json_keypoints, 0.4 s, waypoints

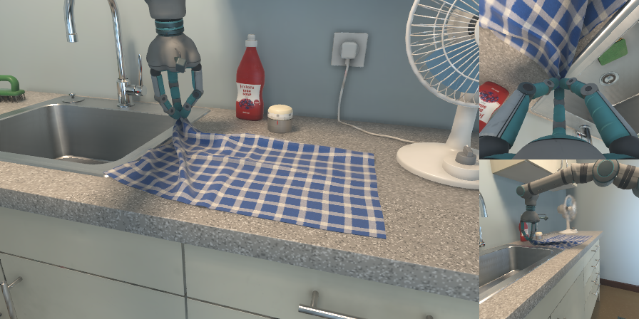R 794 71 969, 17 2 -99, -9 100 0, 2, tips 0 -11 180, 8 6 180, -10 6 181. Camera 11 -316 1202, 88 26 -39, 29 -96 1
{"arm": {"points": [773.8, 68.6, 1087.0, 794.7, 59.7, 968.7, 792.7, 81.7, 968.7], "thumb": [0.0, -10.7, 179.9], "index": [8.1, 5.9, 180.2], "middle": [-10.0, 6.3, 180.9]}}

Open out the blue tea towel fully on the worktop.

{"arm": {"points": [779.4, 74.4, 1053.5, 800.8, 66.6, 935.3, 799.0, 86.5, 935.3], "thumb": [0.0, 4.3, 171.8], "index": [-9.6, -5.6, 167.8], "middle": [10.1, -5.6, 167.8]}}
